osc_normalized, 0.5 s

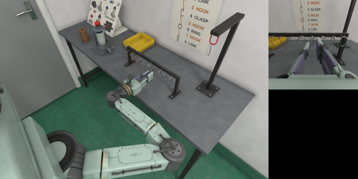R 762 201 116, 100 6 0, 6 -100 0, 19. Base. Camera 316 -281 738, 38 54 -75, 78 -62 -5

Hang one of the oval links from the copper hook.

[0.026, 0.017, -0.008, 0.000, 0.000, 0.000, 0.69, 0.000, 0.000, 0.000]
